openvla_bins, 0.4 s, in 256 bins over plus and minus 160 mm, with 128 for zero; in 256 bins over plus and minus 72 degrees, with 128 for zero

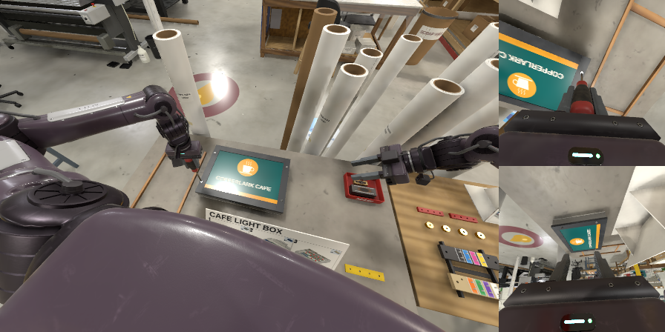R 351 14 547, -67 20 71, -31 80 -52, 47. L -227 -4 664, 0 54 84, -100 4 -3, 29. Base. Head 23 57. Camera 1645, 0 -54 -84

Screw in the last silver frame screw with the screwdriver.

128 128 128 128 128 128 108 128 132 134 128 128 129 1 128 128 128 128 128
